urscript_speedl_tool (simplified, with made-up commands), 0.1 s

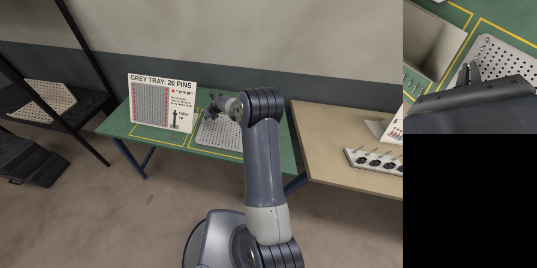R 33 601 647, -29 85 44, 84 1 55, 7. Base. Camera 665, 0 77 64, 100 0 0

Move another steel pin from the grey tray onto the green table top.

speedl(in_tool([-0.038, 0.056, -0.085, -0.12, -0.21, 0.24]), a=5)
rq_move(244)
set_base([0.000, 0.000, 0.00])
